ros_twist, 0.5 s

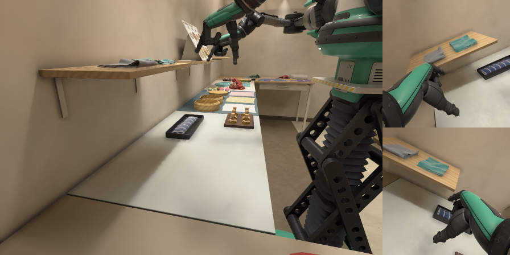R 411 -228 381, 14 26 -95, 98 -14 11, 71, tips 15 -12 123, 15 106 124, 6 43 74, -10 40 66, -21 39 60. L 434 86 413, 8 -35 -93, -98 14 -14, 71, tips 15 13 123, 15 -103 125, 7 -44 74, -10 -40 66, -21 -39 60. Base. Camera 426 741 406, 12 -94 -33, -99 -12 0

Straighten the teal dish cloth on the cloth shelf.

finished: true
